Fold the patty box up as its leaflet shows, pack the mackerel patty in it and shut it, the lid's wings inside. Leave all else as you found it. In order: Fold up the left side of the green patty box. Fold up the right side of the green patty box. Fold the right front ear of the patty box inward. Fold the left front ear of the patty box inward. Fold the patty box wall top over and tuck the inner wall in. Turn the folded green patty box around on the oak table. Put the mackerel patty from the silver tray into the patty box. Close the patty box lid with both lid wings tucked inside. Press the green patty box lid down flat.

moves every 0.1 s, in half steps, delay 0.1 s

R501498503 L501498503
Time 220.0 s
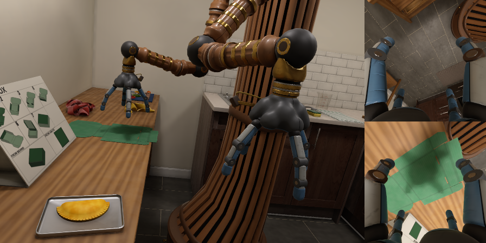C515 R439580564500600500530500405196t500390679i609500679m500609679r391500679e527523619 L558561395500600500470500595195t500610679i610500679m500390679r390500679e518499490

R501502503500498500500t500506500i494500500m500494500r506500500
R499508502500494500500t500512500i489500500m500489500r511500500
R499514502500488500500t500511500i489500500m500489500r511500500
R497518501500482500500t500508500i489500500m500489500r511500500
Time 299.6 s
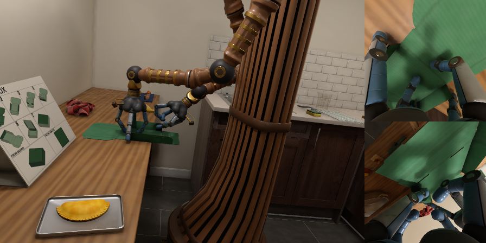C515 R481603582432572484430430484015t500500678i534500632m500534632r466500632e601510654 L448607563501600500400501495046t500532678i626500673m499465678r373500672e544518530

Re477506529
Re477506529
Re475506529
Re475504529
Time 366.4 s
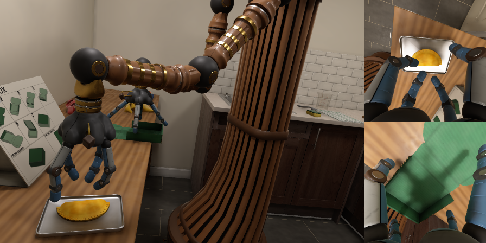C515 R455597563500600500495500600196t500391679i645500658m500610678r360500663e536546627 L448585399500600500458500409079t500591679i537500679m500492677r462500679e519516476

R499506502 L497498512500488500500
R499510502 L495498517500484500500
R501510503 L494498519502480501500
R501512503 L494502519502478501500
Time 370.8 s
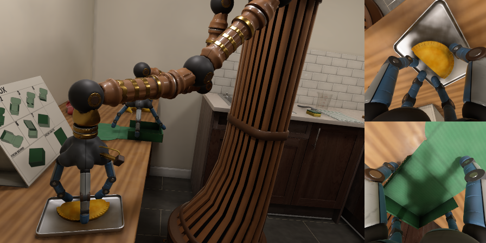C515 R455602564500600500483500598178t500401679i617500676m501598679r367499668e537547627 L443604409499600504535504406079t500591679i537500679m500492677r462500679e516516481

R498502510499464502500
R498502510499464502500
R498502510498462504500
R500502511498462504500
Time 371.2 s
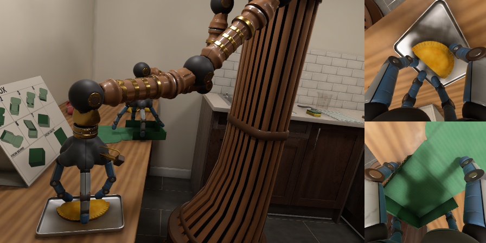C515 R455602566500600501458500591178t500401679i616500677m501598679r367499668e537547628 L443604409499600504535504406079t500591679i537500679m500492677r462500679e516516481

R500502511498462504500
R498502510497462501500
R498502510497464501500m496489502
R494500510498462504500
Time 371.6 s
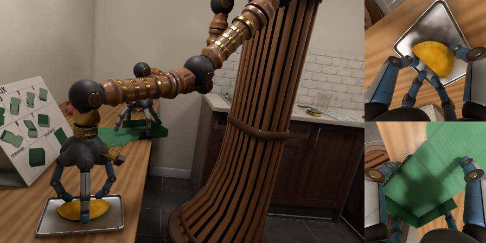C515 R455602567501600501435500576178t500400679i616500677m499598680r367497668e538547628 L444604409499600504535504406079t500591679i537500679m500492677r462500679e516516481

R497502512497460503500
R497502512497462503500
R497502512497464503500
R497502512497462503500
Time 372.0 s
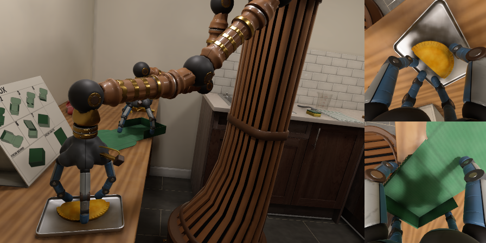C515 R454602569500600501416500554178t500400679i616500677m501598680r367498668e538547628 L443604409499600504535504406079t500591679i537500679m500492677r462500679e516516481

R495502511497462503500
R494504510497462503500
R493502512497462503500
R491502511497462503500
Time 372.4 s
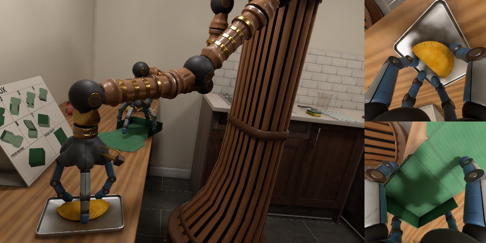C515 R452602571500600501404500529178t500400679i616500677m500598680r367498668e538547628 L443604409499600504535504406079t500591679i537500679m500492677r462500679e516516481

R489502511497462501500
R488502512497462501500
R488502512497462503500
R486502512497462503500
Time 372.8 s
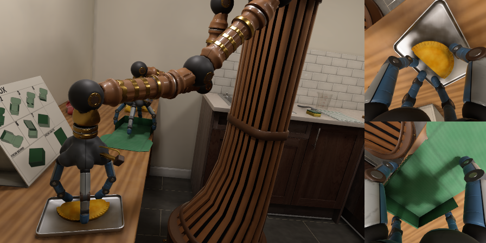C515 R450602573500600501400500502178t500400679i616500677m501598680r368498669e537547628 L443604409499600504535504406079t500591679i537500679m500492677r462500679e516516481

R485502511497464501500
R484502513496464500500
R484502513496462500500
R485502511497462501500
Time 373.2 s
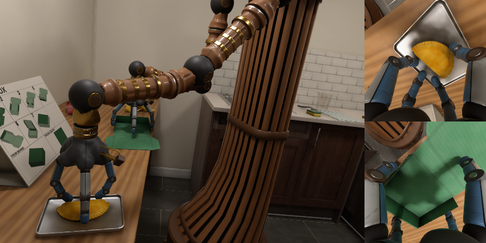C515 R446602575499600501403500475178t500400679i616500677m501598680r368498668e535547628 L443604409499600504535504406079t500591679i537500679m500492677r462500679e516516481

R485502509497462501500
R487502510496462500500
R487502510496462498500
R488502508498462499500
